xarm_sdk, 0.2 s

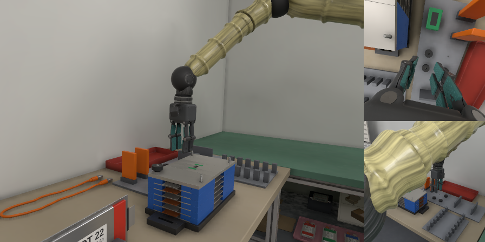R 820 -196 936, 0 0 -100, 92 -40 0, 40. Base. Camera 596 612 1130, 27 -96 -13, -96 -27 3
arm.set_servo_cartesian([819.9, -196.4, 935.6, -180.0, -0.1, 66.7])
arm.set_gripper_position(305)
base.move(0.0, 0.0, 0.0)

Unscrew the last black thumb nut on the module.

arm.set_servo_cartesian([819.3, -161.9, 969.2, -179.8, 0.1, 60.9])
